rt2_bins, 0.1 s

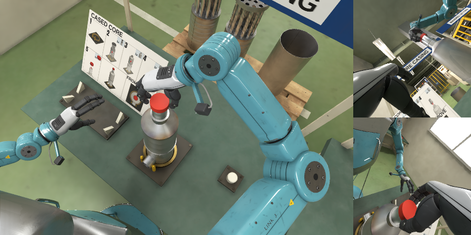R 431 -118 442, 1 1 -100, 6 100 1, 51, tips 14 12 124, 21 79 125, 4 78 125. L 451 105 250, 69 -54 -49, -35 35 -87, 96, tips 15 12 123, 21 -106 124, 4 -106 126. Base. Camera 150 -188 956, 43 3 -90, 19 -98 6

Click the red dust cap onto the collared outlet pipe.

0 127 127 133 128 128 128 62 128 127 128 128 129 128 128 130 128 128 128 128 128 128 128 0 128 128 128 128 128 128 128 128 128 128 128 128
